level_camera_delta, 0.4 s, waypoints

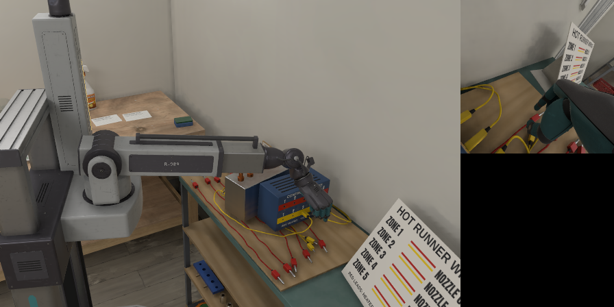R 320 933 1262, 9 99 10, 71 0 -70, 8, tips 16 28 122, 15 67 123, 6 36 86, -9 31 78, -18 32 70. Base. Camera 1884, 1 48 88, 100 -1 0

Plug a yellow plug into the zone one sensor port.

R493502488499535501501t500501500i500500500m500499500r500500499l501500500 B500500500
